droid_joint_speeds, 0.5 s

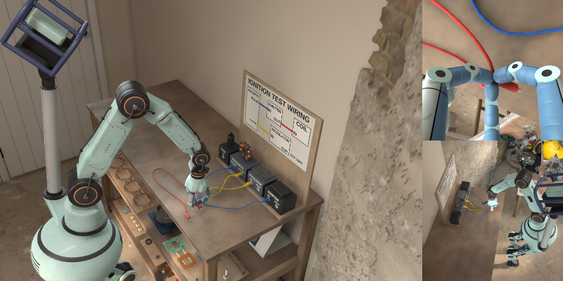R joints 17 18 119 2 38 68, 358 -121 36, -8 0 -100, 5 -100 0, 3, tips 0 -8 132, 9 5 133, -10 4 133. Torso joints 244. Base. Camera -294 -1181 1258, 46 67 -59, 83 -56 1

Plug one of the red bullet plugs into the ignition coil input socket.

[-0.10, -0.07, -0.19, -0.03, 0.20, -0.38, 1.00, 0.000, 0.000, 0.000, 0.000, 0.000, 0.000, 0.000, 0.000, 0.000, 0.000, 0.000, 0.000, 0.000]
